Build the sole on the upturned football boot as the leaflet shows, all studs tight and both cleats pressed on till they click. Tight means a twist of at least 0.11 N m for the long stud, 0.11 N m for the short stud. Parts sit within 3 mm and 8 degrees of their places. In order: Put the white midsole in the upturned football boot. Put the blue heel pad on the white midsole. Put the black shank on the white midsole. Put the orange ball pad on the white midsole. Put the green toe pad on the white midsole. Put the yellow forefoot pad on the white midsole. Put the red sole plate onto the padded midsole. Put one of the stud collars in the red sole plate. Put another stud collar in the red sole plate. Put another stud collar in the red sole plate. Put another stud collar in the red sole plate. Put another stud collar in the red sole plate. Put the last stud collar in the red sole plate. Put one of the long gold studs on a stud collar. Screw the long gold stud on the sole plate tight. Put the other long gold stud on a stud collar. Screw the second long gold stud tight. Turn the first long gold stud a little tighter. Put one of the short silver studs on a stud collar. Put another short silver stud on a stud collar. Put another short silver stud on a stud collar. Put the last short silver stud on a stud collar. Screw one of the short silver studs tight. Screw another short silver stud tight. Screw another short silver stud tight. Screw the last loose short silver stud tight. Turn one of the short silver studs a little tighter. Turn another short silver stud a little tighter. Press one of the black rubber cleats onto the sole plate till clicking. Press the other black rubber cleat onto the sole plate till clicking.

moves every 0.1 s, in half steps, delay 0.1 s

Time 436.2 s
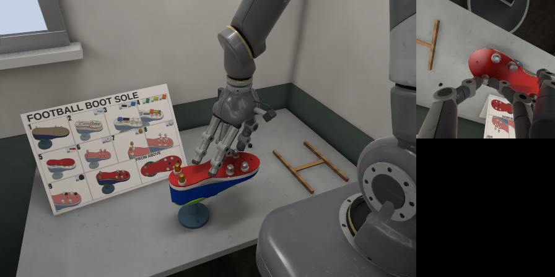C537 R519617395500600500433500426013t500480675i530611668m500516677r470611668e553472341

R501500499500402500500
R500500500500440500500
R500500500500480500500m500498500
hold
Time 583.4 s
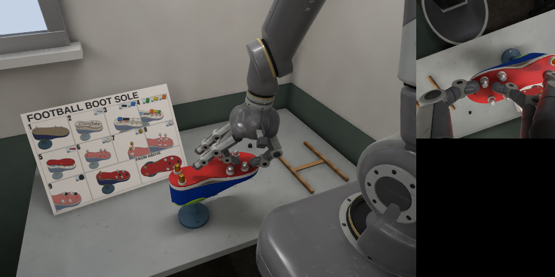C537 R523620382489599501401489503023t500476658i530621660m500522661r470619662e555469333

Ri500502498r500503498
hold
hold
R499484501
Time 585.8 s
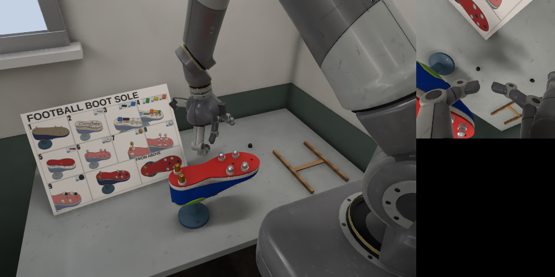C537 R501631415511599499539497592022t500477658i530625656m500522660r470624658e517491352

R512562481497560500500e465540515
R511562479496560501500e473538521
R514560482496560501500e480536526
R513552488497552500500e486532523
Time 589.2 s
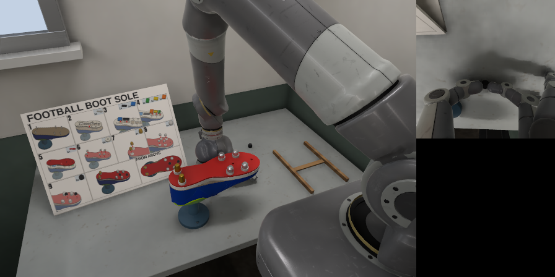C537 R506664407505599486594500535008t500482658i530621660m500514660r470619662e506511364

Ri500492506r500494504
Ri500492506m500475484r500494504
Rr500494504
R500500500i500492506r500493504
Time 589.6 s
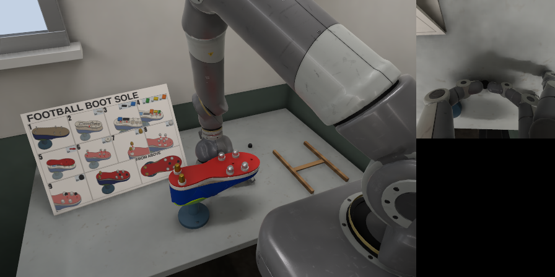C537 R506663407505599487594500535008t500483659i530617663m500514660r470609669e506511364

R499490499
R499476499
R503454497i500492505r500495502
R504430496i500492505r500495502
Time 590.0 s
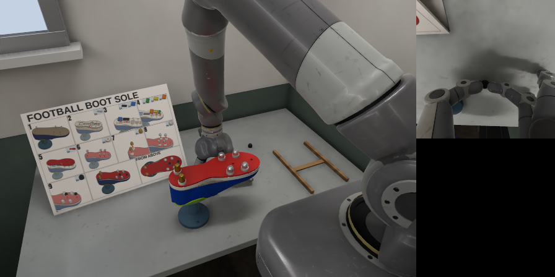C537 R506660407505599487594500535008t500483659i530610668m500514660r470603673e506509363

R503414494i500492505r500495502
R505406493i500492505r500495502
R505402493
R506400492
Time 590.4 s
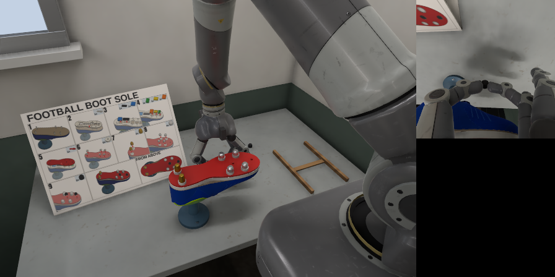C537 R506643406504599487594500535008t500483659i530602673m500514660r470597675e511497354

R509400486499502499500
R514404477
R525418459
R534440442
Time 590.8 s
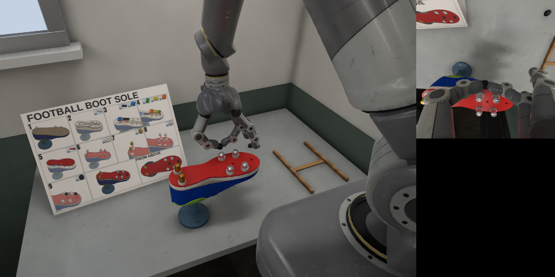C537 R509619402504599487594501534008t500483659i530599675m500513660r470595676e520484342

R536472438
R531500445
R519512461
R511512479
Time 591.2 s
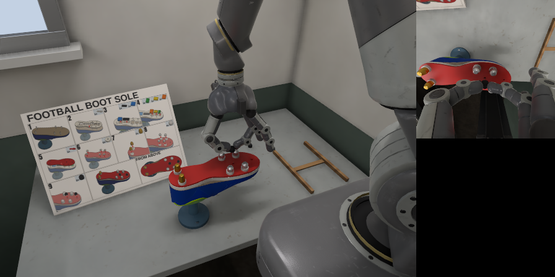C537 R516614390504599487594500534008t500483659i530599675m500513660r470595676e531475332

R505506490
hold
hold
hold
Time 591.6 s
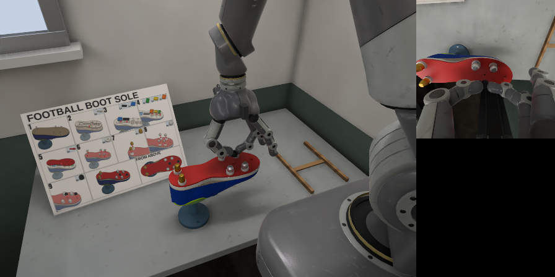C537 R517616387505599487594500534008t500483659i530599675m500513660r470595676e531475332

hold
R499510501
R496520501
R496522501
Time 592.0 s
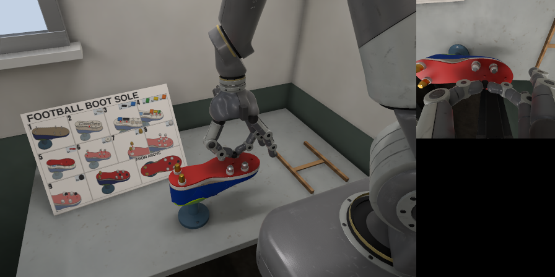C537 R517617387505599487594500534008t500483659i530599675m500513660r470595676e530475332

R497520500
R497514500
R499510501
R500510500
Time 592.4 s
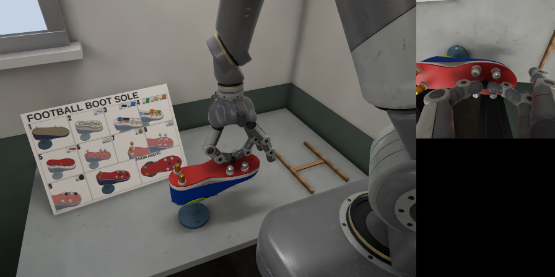C537 R516621388505599486594500535008t500483659i530599675m500513660r470595676e527477334

R500510500
R501512499
R501516499
hold
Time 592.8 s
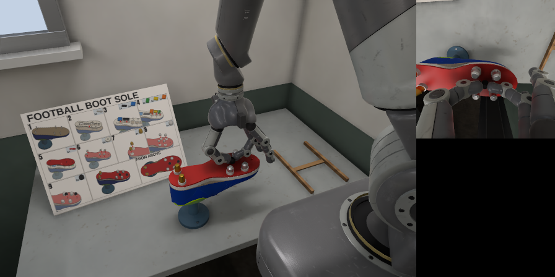C537 R516622388505599487594500534008t500483658i530599675m500513660r470595676e527478335

hold
R500514497
R500516497
hold
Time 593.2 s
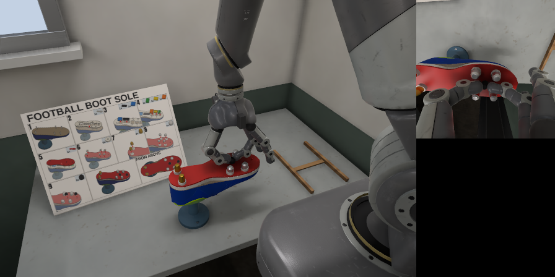C537 R516622388505599487594500534008t500482658i530599675m500513659r470595676e526478335

hold
R500504497
R500492497
R500480497
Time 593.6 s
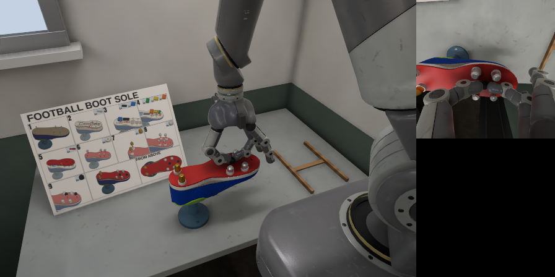C537 R516622388505599487594500535008t500483658i530599675m500513659r470595676e527478335

R499470499
R499472499
R500478500
R500488500
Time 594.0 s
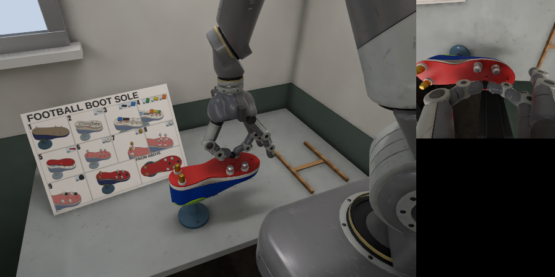C537 R516616387505599487594500534007t500483658i530599675m500513660r470595676e530475332

hold
hold
hold
hold
R500510503
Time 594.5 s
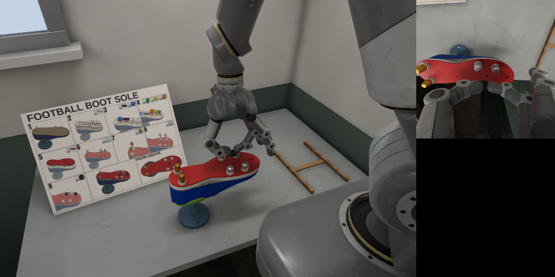C537 R516615387505599487594500534007t500483658i530599675m500513660r470595676e531475332

R501520504
R501524504
R503522503
R501516501
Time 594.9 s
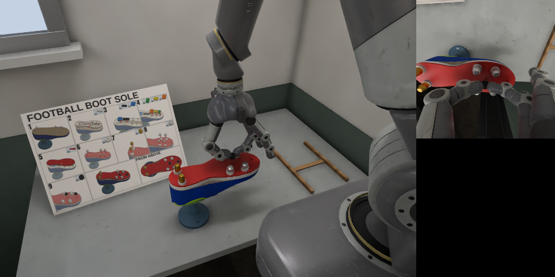C537 R516619388505599486594500534007t500483658i530599675m500513660r470595676e528476334

R500512500
R500510500
R501508499
R501508499
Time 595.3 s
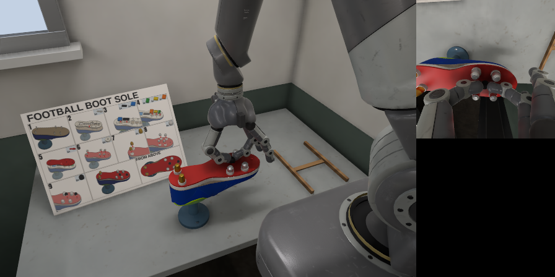C537 R516622388505599486594500534007t500483658i530599675m500513660r470595676e527478336

R501512499
hold
hold
hold
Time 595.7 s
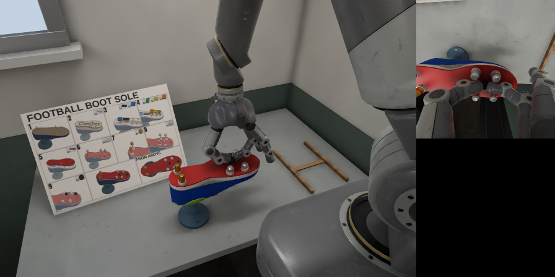C537 R516622388505599487594500534007t500483658i530599675m500513659r470595676e526478336

R501514499
R501516499t500515491
hold
hold
